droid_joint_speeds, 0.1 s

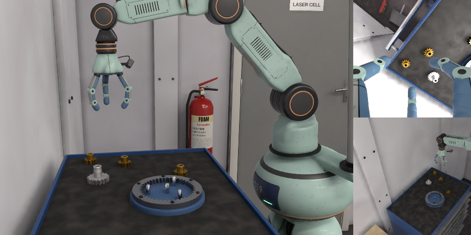R joints 12 28 67 1 79 -102, 556 -115 178, -1 0 -100, 0 100 0, 80, tips 0 -54 147, 39 23 147, -39 22 147. Torso joints 289. Base. Camera 709 926 364, -33 -92 -22, -94 33 0

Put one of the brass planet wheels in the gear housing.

[-0.07, 0.54, -0.44, -0.01, -0.10, 0.06, 0.57, 0.000, 0.034, 0.000, -0.040, -0.019, 0.000, 0.039, -0.019, 0.000, 0.000, 0.000, 0.000, 0.00]
